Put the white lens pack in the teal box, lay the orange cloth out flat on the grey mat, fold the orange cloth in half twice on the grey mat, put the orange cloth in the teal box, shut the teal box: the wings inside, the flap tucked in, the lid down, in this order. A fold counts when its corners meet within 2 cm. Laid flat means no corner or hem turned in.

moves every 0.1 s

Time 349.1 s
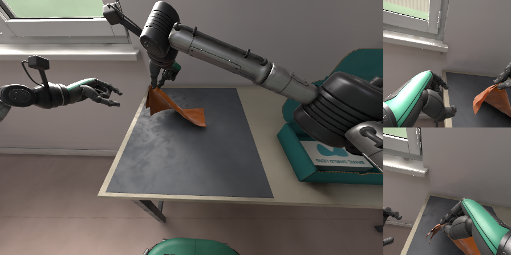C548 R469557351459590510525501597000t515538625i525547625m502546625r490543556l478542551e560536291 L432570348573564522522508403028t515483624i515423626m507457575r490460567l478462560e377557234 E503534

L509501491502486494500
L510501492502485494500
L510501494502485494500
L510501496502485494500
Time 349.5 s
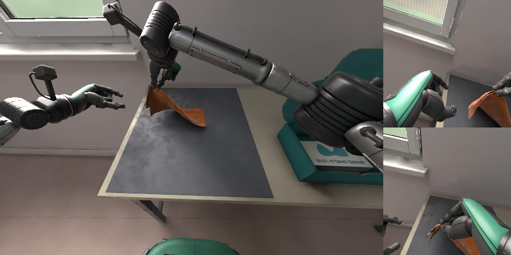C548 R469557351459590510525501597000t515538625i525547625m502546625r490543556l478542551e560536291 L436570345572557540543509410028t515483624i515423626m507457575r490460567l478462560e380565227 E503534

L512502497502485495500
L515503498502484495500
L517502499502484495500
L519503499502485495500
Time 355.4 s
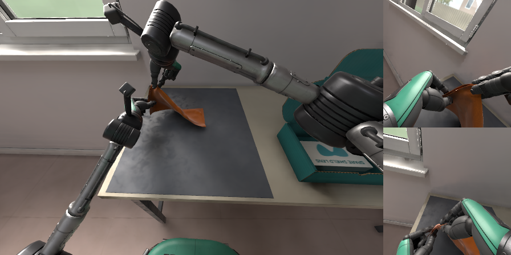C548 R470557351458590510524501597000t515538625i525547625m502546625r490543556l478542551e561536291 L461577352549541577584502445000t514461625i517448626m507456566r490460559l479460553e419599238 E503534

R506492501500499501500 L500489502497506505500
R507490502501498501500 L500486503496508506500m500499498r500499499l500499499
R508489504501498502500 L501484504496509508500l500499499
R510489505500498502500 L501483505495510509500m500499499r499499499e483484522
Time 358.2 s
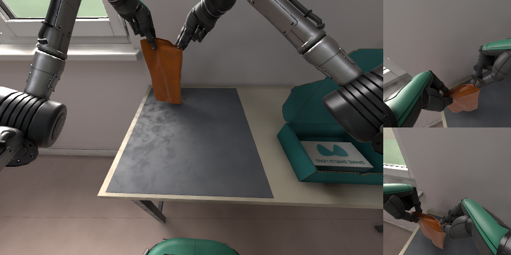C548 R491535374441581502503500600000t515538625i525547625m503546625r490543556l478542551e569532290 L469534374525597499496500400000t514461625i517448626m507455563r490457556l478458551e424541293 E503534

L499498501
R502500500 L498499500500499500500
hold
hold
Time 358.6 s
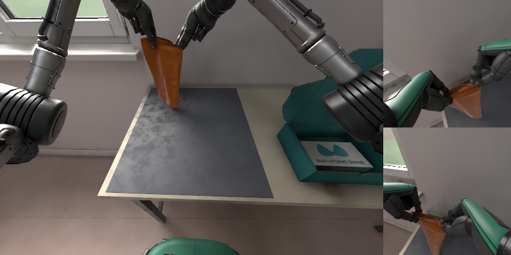C548 R491534375441581502503500600000t515538625i525547625m503546625r490543556l478542551e569532290 L469534374524597498496499400000t514461625i517448626m507455563r490457556l478458551e424541293 E503534

hold
hold
hold
hold
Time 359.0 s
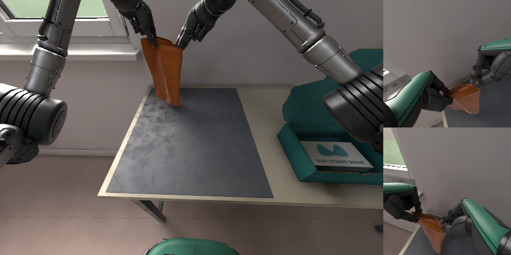C548 R491534375441581502503500600000t515538625i525547625m503546625r490543556l478542551e569532290 L469534374524597498496499400000t514461625i517448626m507455563r490457556l478458551e424541293 E503534

hold
hold
hold
hold
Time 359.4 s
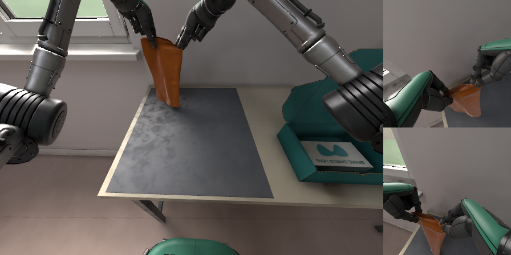C548 R491534375441581502503500600000t515538625i525547625m503546625r490543556l478542551e569532290 L469534374524597498496499400000t514461625i517448626m507455563r490457556l478458551e424541293 E503534

hold
hold
hold
hold
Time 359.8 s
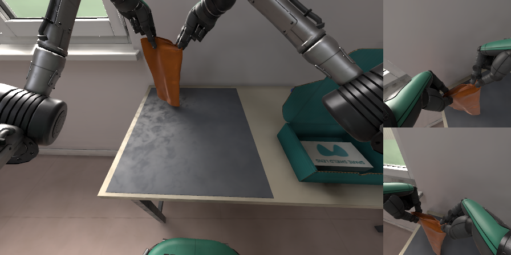C548 R491534375441581502503500600000t515538625i525547625m503546625r490543556l478542551e569532290 L469534374524597498496499400000t514461625i517448626m507455563r490457556l478458551e424541293 E503534

hold
hold
hold
hold
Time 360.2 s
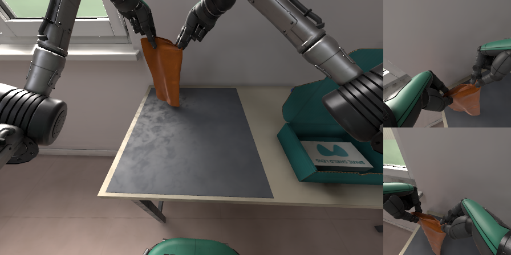C548 R491534375441581502503500600000t515538625i525547625m503546625r490543556l478542551e569532290 L469534374524597498496499400000t514461625i517448626m507455563r490457556l478458551e424541293 E503534

hold
hold
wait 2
R502501503501500499500 L499500503501500500500
R502500505503500499500 L499499506503500500500
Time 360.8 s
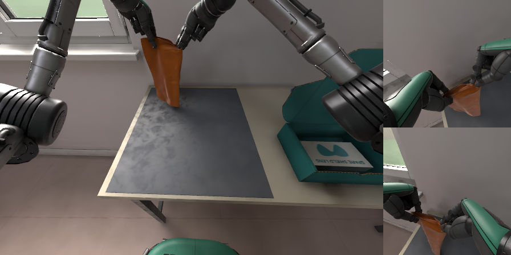C548 R491535375441581502503499600000t515538625i525547625m503546625r490543556l478542551e569532290 L469534375524597499495500400000t514461625i517448626m507455563r490457556l478458551e424541293 E503534

R502500507504500499500 L499499508504499500500
R502500509505500499500 L499499510506499499500
R502500512507501498500 L499500514507499499500
R502500515508501498500 L498500517508499499500
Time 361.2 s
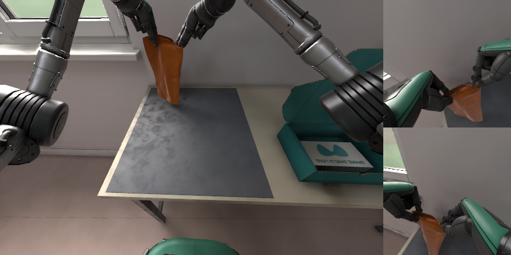C548 R491534379442581509503492600000t515538625i525547625m503546625r490543556l478542551e568532290 L469533379525597506496507400000t514461625i517448626m507455563r490457556l478458551e424541293 E503534

R502500516508500498500 L499500517509499499500
R501501517508500498500 L499501516509499498500
R501501517508501498500 L499501515509499498500
R501501516508501498500 L499500515509499499500
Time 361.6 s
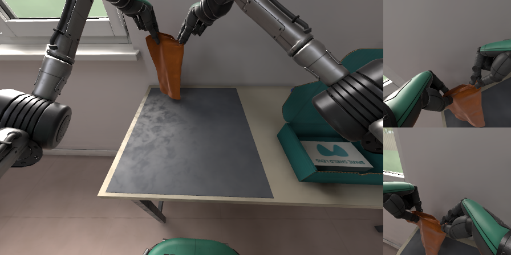C548 R491534387444581518503480598000t515538625i525547625m503546625r490543556l478542551e565532290 L469534387527595518496520402000t514461625i517448626m507455563r490457556l478458551e425544293 E503534

R501501514508501499500 L500499514508500499500
R501501512507501499500 L500500512507500499500
R501501509505500499500 L500500509505499499500
R501501506503500499500 L499500506504499499500
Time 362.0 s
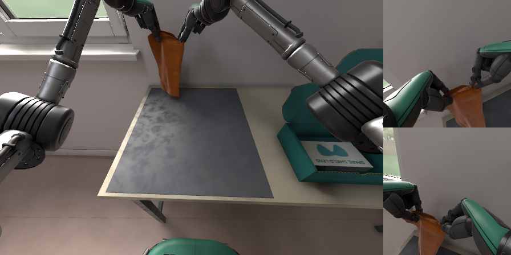C548 R491534392445579526503471596000t515538625i525547625m503545625r490543556l478542551e563533290 L470533392528592527496529404000t514461625i517448626m507455563r490457556l478458551e425545293 E503534

hold
hold
hold
hold
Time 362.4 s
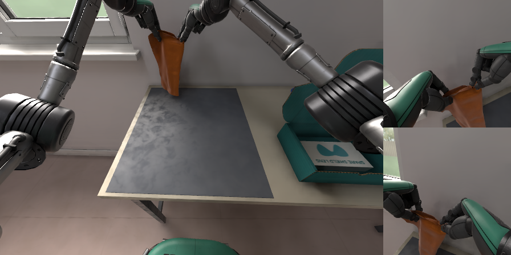C548 R491534393445579527503470595000t515538625i525547625m503545625r490543556l478542551e563533291 L470533393529591529497531405000t514461625i517448626m507455563r490457556l478458551e425545293 E503534

hold
hold
hold
hold
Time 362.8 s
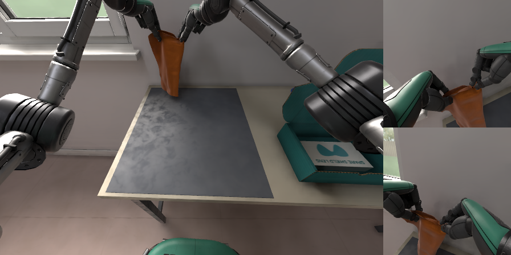C548 R491534393445579527503470595000t515538625i525547625m503545625r490543556l478542551e563533291 L470533393529591529497531405000t514461625i517448626m507455563r490457556l478458551e425545293 E503534

hold
hold
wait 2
R501501499 L499500500
R500502498 L498501499
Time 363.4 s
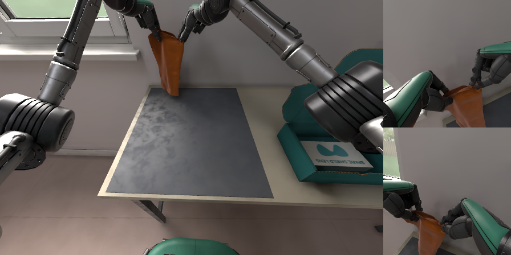C548 R491534393445579527503470595000t515538625i525547625m503545625r490543556l478542551e563533291 L470533393529591529497531405000t514461625i517448626m507455563r490457556l478458551e425545293 E503534

R500503497500501499500e505498499 L498503498500500499500
R500504496500501498500 L499505497
R499505494500501498500 L499506495499500499500
R497507492499501498500 L498507493499500498500e492506496
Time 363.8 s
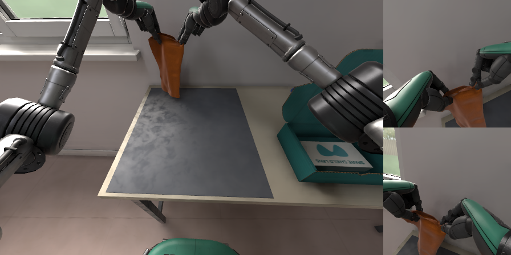C548 R491536392447580528504469595000t515538625i525547625m503545625r490543556l478542551e565533290 L469535391530591528496530405000t514461625i517448626m507455563r490457556l478458551e424548292 E503534

R497508491 L498508492
R497508490499500499500 L498508491499500499500
R497509489499500499500 L498508490499501499500
R497509488499500499500 L499509489499501499500
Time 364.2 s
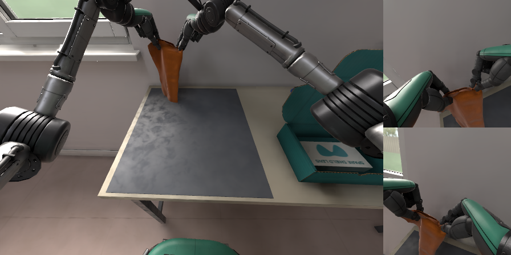C548 R489540387448581527504471595000t515538625i525547625m503545625r490543556l478542551e568535290 L469539388532591527497529404000t514461625i517448626m507455563r490457556l478458551e420551290 E503534

R497510487498500500500 L498510487498500500500
R497510485 L496510486
R497510484498500500500 L496511485498500500500
R497510484 L496512484
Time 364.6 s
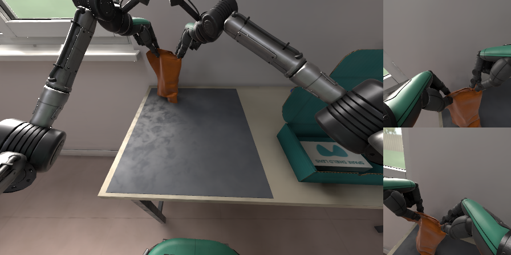C548 R488545381448582526504473596000t515538625i525547625m503545625r490543556l478542551e571539289 L467544382532591525497527404000t514461625i517448626m507455563r490457556l478458551e416556286 E503534

R497511483498500500500 L497512484498500500500
R497512483498500500500 L497512484497500500500
R497512482497499500500 L497512483
R497513482497499500500 L496512482497501500500
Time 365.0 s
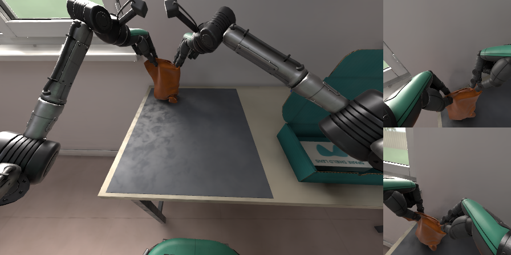C548 R487550374448582523504476597000t515538625i525547625m503545625r490543556l478542551e575543288 L466549374532592523497525403000t514461625i517448626m507455563r490457556l478458551e412561282 E503534

R496512482498500500500 L497512481497501500500
R496512481498500500500e508504497 L498512481497500500500
R497512481497500500500 L498513481
R498512481 L497513481498500501500
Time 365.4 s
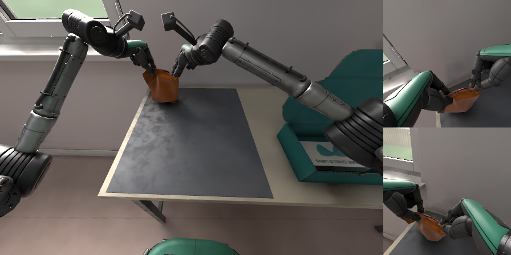C548 R485556366448583520505479598000t515538625i525547625m503545625r490543556l478542551e578545286 L465555366532593519497521402000t514461625i517448626m507455563r490457556l478458551e407565277 E503534

R498513481498499500500 L497513480497500501500
R498514481497499500500 L498513479497500500500
R499512482497500500500 L499512482
R500510485 L499510485498501500500e490502491
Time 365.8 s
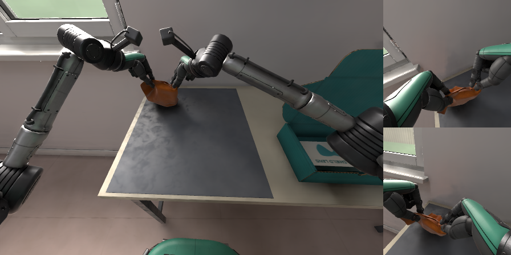C548 R485562357448583517504482598000t515538625i525547625m503545625r490543556l478542551e581549284 L464561358531593516497518402000t514461625i517448626m507455563r490457556l478458551e403569271 E503534

R499507488499500500500 L500506488498501500500
R499505491 L500505491498500500500
R499502495499500500500
hold
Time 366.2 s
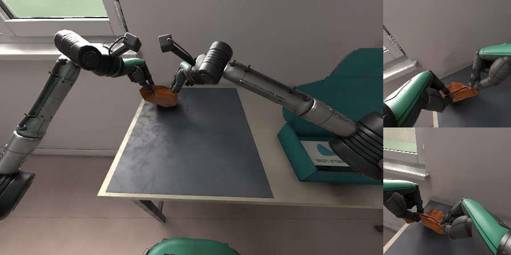C548 R484563353448584516504483599000t515538625i525547625m503545625r490543556l478542551e583550283 L464563353532594514497516401000t514461625i517448626m507455563r490457556l478458551e400569269 E503534

hold
hold
hold
L500499499
Re503490501
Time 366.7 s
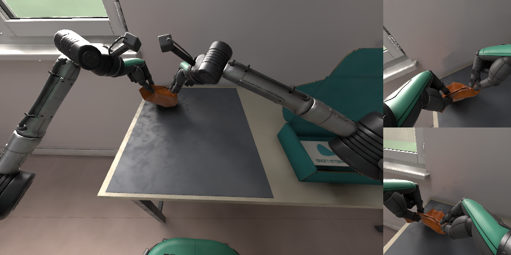C548 R484564353448584516504484599000t515538625i525547625m503545625r490543556l478542551e582550283 L464563353531594514497516401000t514461625i517448626m507455563r490457556l478458551e401568269 E503534

Re506480502
Re507475502
Re506474502
Re504478501
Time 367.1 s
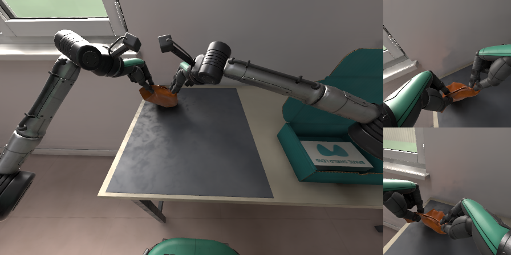C548 R484564353448584516505484599000t515538625i525547625m503545625r490543556l478542551e585541284 L464563353531594514497516401000t514461625i517448626m507455563r490457556l478458551e400568269 E503534

hold
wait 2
L500500500
hold
hold
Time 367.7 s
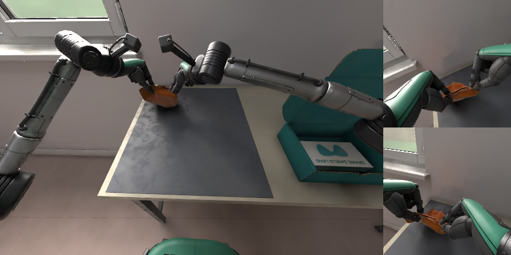C548 R484564353448584516504484599000t515538625i525547625m503545625r490543556l478542551e586538284 L464563354531594514497516401000t514461625i517448626m507455563r490457556l478458551e400569269 E503534

R500502497 L500502497
R500505494499500499500 L500504495
R500508491498500499500 L500507491499500500500
R500509488498499499500 L501509488498500500500
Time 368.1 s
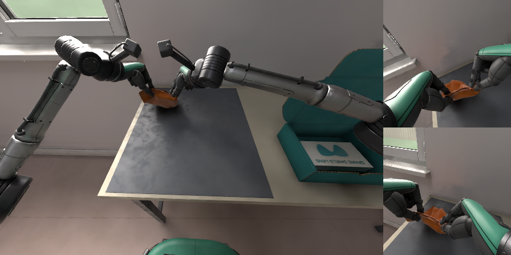C548 R484566350448584514504486599000t515538625i525547625m503545625r490543556l478542551e586539284 L464566351531594513497515401000t514461625i517448626m507455563r490457556l478458551e399569267 E503534

R500512485498499499500 L501511485498500500500
R500514483497500498500 L501513482498501500500
R500516482497500498500e504503498 L501515481497501500500
R499516481497500499500 L500515482497500500500
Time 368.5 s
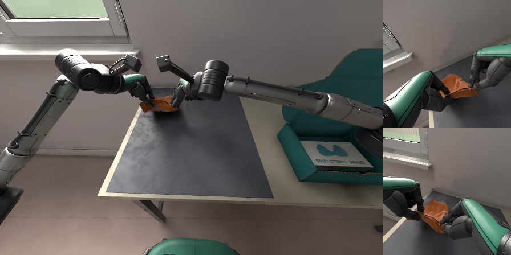C548 R484573343450586511503489599000t515538625i525547625m503545625r490543556l478542551e588541283 L464572343532594510496511401000t514461625i517448626m507455563r490457556l478458551e397571262 E503534

R500517481 L499515482498500500500
R500518483498500500500 L500515482498500500500
R500517484498500500500 L500515482498500500500
R499516483498499500500 L500515483498500500500
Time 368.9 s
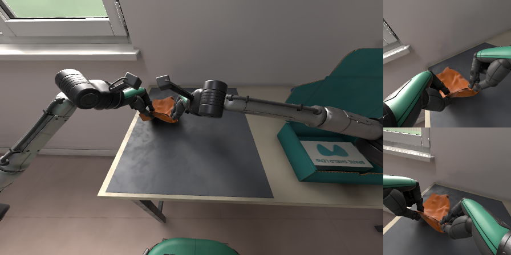C548 R484580335450586509503492600000t515538625i525547625m503545625r490543556l478542551e589545281 L464578335532595507496509400000t514461625i517448626m507455563r490457556l478458551e393573255 E503534

R498515483498499500500e502505497 L499516484498500500500
R499514485 L500515484
R500514485499500500500 L500514484499501500500
R501516484 L500514485
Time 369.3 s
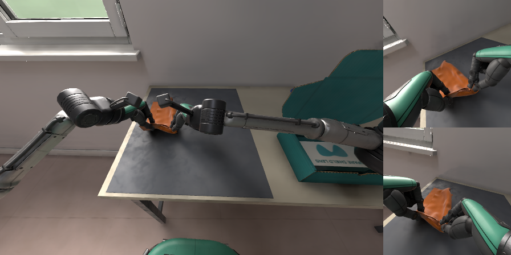C548 R484588328450587507503494600000t515538625i525547625m503545625r490543556l478542551e591548280 L464585328532595506496507400000t514461625i517448626m507455563r490457556l478458551e390574248 E503534

R501513486499500500500 L500513488499500501500
R501509490 L501512490
R500507493 L500509493499500500500
R500506494499500500500 L499506495
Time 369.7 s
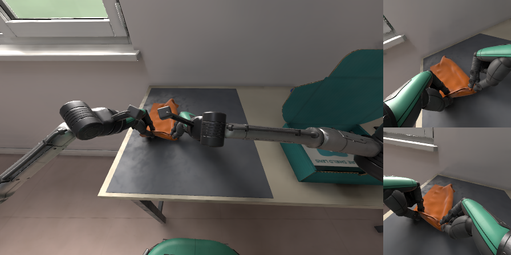C548 R484592324450587506503495600000t515538625i525547625m503545625r490543556l478542551e592551279 L464590325531595505496506400000t514461625i517448626m507455563r490457556l478458551e388574243 E503534

R500503496 L499503497499500500500
R500501498 L500501499
hold
hold
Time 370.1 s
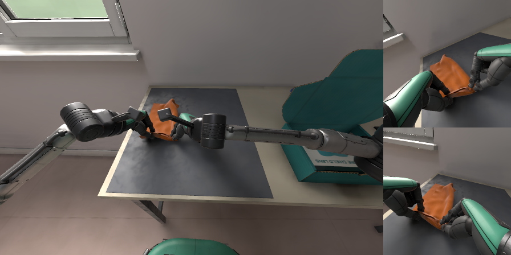C548 R484592324450587506503495600000t515538625i525547625m503545625r490543556l478542551e592551279 L464591324531595504496506400000t514461625i517448626m507455563r490457556l478458551e388574243 E503534

R500501501 L500500503
R501501502t502516494i497497499m503497497r500500501l500500501 L500501507501500500500t502484494i502515494m500500502r500500501l500501501
R502500502t501499498i500511501m503510500r500497503l500500503 L500500508502500501500t500517503i498481503m500501506r500502506l501503503
R503499502t500484499i500523501m502524501r500498506l500499505 L501499508t501545500i498454500m500502508r500502505l501502507
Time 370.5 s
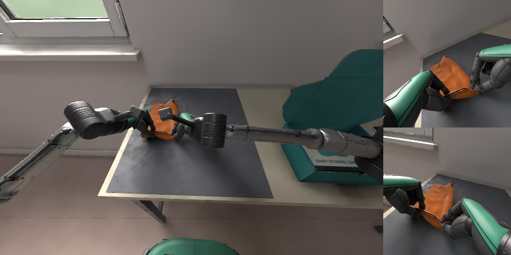C548 R485592324450587505503496600000t516539624i524553626m506551624r490541558l478542553e592551278 L464591327530595506496507400002t514466626i516441627m507456567r490459559l478460553e389574244 E503534

R504498500t499480500i500521500m501525501r500498509l501498507e503495500 L500500508t501552497i499447497m500500506r500502508l501502507
R506497499t499482501i499516499m501520500l501498505 L500501508501500500500t501537495i500464495m500500503
R510496499t500492500i499508499m501508499r500500504 L501501508502500501500i501484496m499500504r500500504
R513494499m500502500l500500501 L501500508502500501500i500493498l500500501
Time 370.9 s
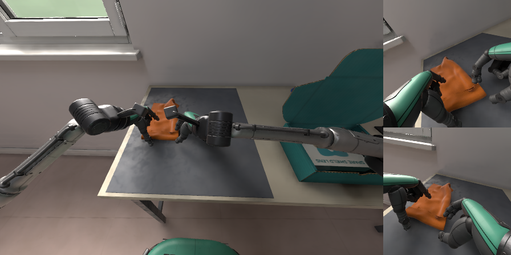C548 R488591324450587505503495600038t515520624i524573625m507574625r490540566l479539559e595550277 L464591330529595507496509400070t515512623i515397625m506457573r490460565l479461559e390575246 E503534

R514493499500500499500i500502500l500500501 L501500507t500501500r500500501l500500501
R514491499500501497500 L501501507501500500500
R514488499500501495500 L500501507502500501500
R513485499500500493500 L500501508
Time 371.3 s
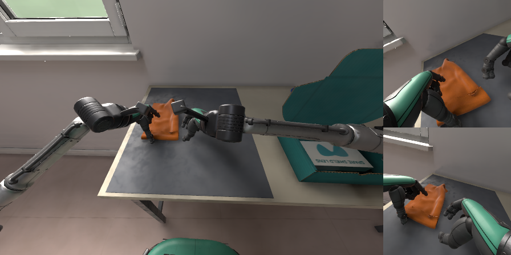C548 R495587324455589506504495600039t515520624i524574625m506574626r490540566l479539560e599547275 L465592334528595509496511401072t515512623i515394624m506457574r490460566l479461560e392576248 E503534

R513482500500501492500 L500501508
R512481501500501493500e502482502 L500502508501499500500
R507488500500500496500
R502495500 L500500501501500500500
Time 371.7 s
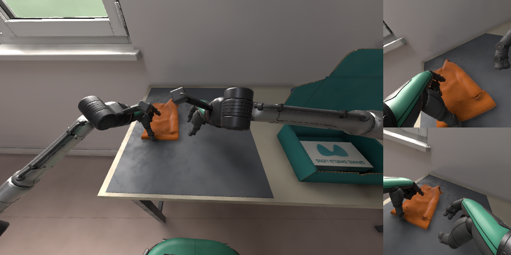C548 R499581324462592507504494600039t515520624i524574625m506574626r490540566l479539560e600540276 L465592336528595510496512401072t515512623i515394624m506457574r490460566l479461560e393577249 E503534

R500499500
hold
hold
R497500501499500500500
R494501503498500501500 L500499499500500499500
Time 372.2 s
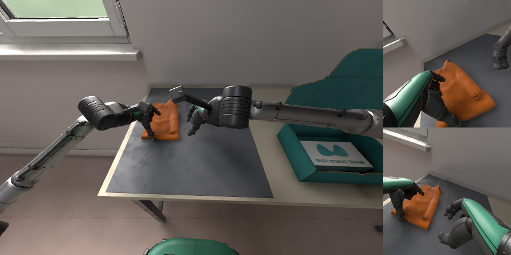C548 R498580324462592506504496600039t515520624i524574625m506574626r490540566l479539560e599540276 L465592336528595510496512401072t515512623i515394624m506457574r490460566l479461560e393577249 E503534

R491501505497500502500 L499499499500500498500
R490501506496500503500 L499499499500500498500
R487501507495500504500 L499499498501501497500
R486501508495500504500 L499499498501501496500
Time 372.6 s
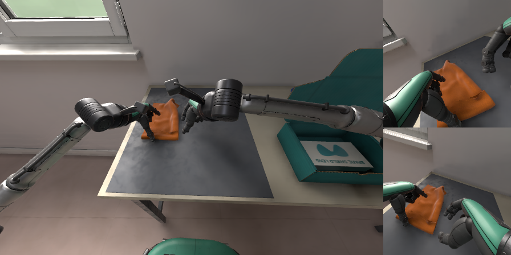C548 R493581327458591499504503600039t515520624i524574625m506574626r490540566l479539560e596541278 L464592336532594511496513401072t515512623i515394624m506457574r490460566l479461560e392577247 E503534

R486502507495500505500 L498499498500500496500
R488503506494500505500 L498499498501500496500
R490504504494500505500 L499499498501501496500
R492504503495501504500 L499499497500501496500
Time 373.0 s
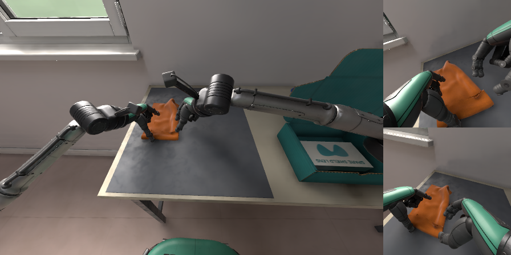C548 R487583329452587491503512599039t515520624i524574625m506574626r490540566l479539560e592544280 L464592335538592511496514401072t515512623i515394624m506457574r490460566l479461560e391576244 E503534

R493505501497501503500 L499499497500500496500
R494506499498500501500 L499500497501500496500
R496510498 L498500498501501496500
R496512498e498503500 L498499498500501497500
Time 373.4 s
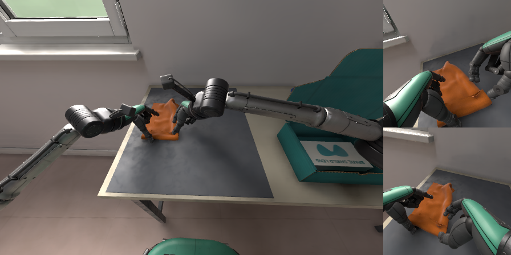C548 R485587329450586489503515599039t515520624i524574625m506574626r490540566l479539560e590546281 L463592334544589512496515401072t515512623i515394624m506457574r490460566l479461560e389576241 E503534

R497513498 L499499498500500497500
R498512498 L499499498501500497500
R499511498
R500508498 L500500499500500499500
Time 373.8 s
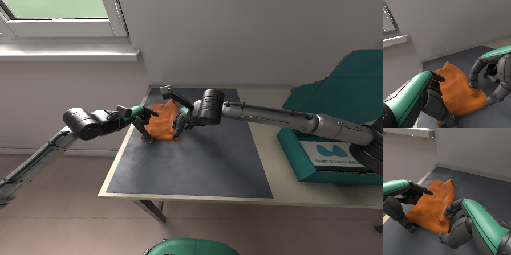C548 R484592328450586489503514599039t515520624i524574625m506574626r490540566l479539560e589548281 L463592334546588512496516401072t515512623i515394624m506457574r490460566l479461560e388576239 E503534

L500500500500500499500
L500499500
hold
R500500500
Ri498508501
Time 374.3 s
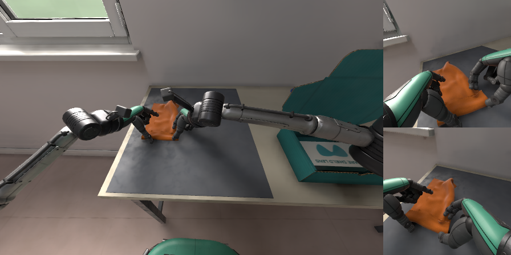C548 R484593328450586489504514599039t515520624i524574625m506574626r490540566l479539560e589549281 L463591334547587512496516401072t515512623i515394624m506457574r490460566l479461560e388576239 E503534

Ri498509501
Ri497509500
Ri498506500
Ri499505500
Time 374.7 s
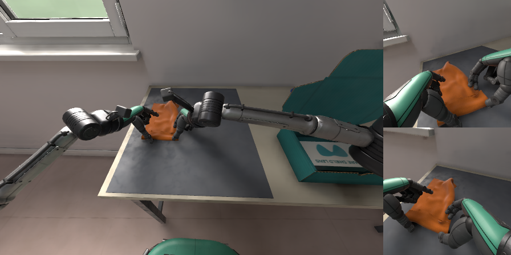C548 R484593328450586489504514599045t515520624i520585626m506574626r490540566l479539560e589549281 L463591334547587512496516401072t515512623i515394624m506457574r490460566l479461560e388576239 E503534

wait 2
Ri500502501
hold
Ri500502500
Ri500504500
hold
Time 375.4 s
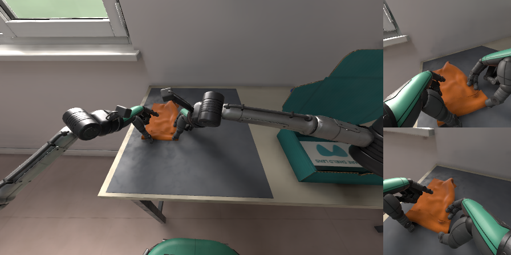C548 R484593328450586489504514599048t515519624i521591627m506574626r490540566l479539560e589549281 L463591334547587512496516401072t515512623i515394624m506457574r490460566l479461560e388576239 E503534

hold
R500499499500500501500i500503500
R500499497i500503500
R500499495i500504500
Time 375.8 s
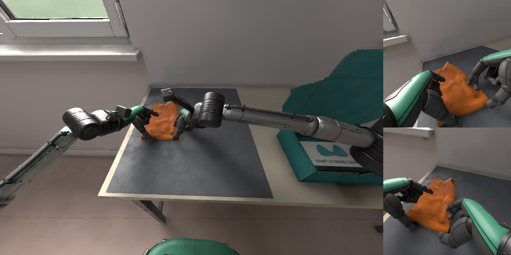C548 R484592327450586489503514599050t515519624i521596627m506574626r490540566l479539560e589549281 L463591334547587512496516401072t515512623i515394624m506457574r490460566l479461560e388576239 E503534

R499499494i500504499
R499500492i500505499
R499500490500500501500i500506499
R499499490i500503499
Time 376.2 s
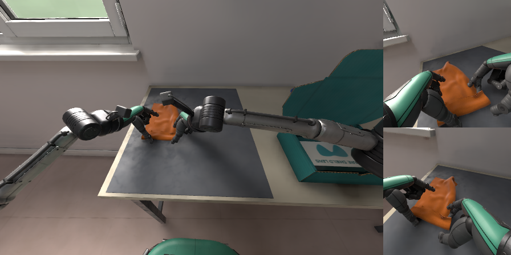C548 R484592323449585489503514599054t515519624i521602625m506574626r490540566l479539560e590549280 L463591334547587512496516401072t515512623i515394624m506457574r490460566l479461560e388576239 E503534

R498499491i500504499
R498498491e501497501
R498496491i500505499
R499495492i500503499
